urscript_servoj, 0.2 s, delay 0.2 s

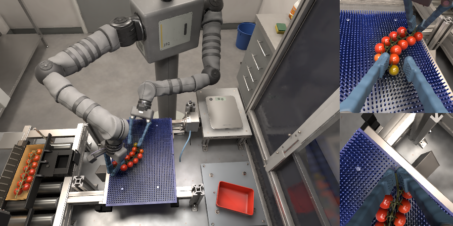R joints 98 73 -109 103 -140 96 69, 512 -524 183, 15 -31 -94, -90 -44 0, 3. L joints 55 -19 -89 84 25 -78 -92, 438 -389 197, 63 -60 -49, -69 -73 0, 27. Camera 890 -452 1033, -51 27 -82, 47 88 0
servoj([1.7038, 1.2683, -1.9099, 1.7958, -2.4385, 1.6695, 1.2026]) # right
rq_move(248) # right
servoj([0.9636, -0.3357, -1.5595, 1.4659, 0.4316, -1.3682, -1.6099]) # left
rq_move(199) # left

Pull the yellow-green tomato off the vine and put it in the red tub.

rq_move(255) # right
servoj([0.9547, -0.3367, -1.5789, 1.4381, 0.4058, -1.3355, -1.6034]) # left
rq_move(200) # left
